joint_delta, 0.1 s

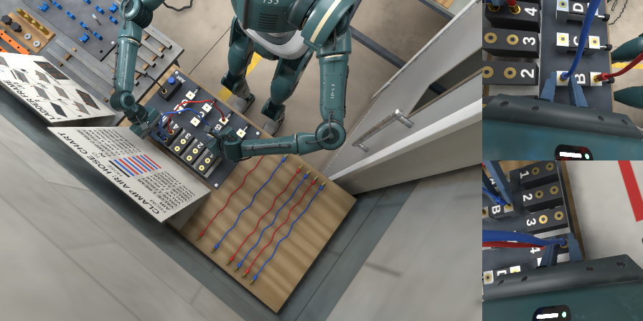R joints 66 22 -75 58 102 -64 -67, 577 -56 81, 0 60 -80, 100 0 0, 20. L joints 65 40 -87 89 106 -55 -65, 453 77 64, -11 -60 -79, -98 18 0, 24. Torso joints 486. Base. Camera 641 365 1208, -15 -12 -98, -62 79 0

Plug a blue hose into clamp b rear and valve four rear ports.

R500500500500499501500508 L500501500501501499499505 B500500500
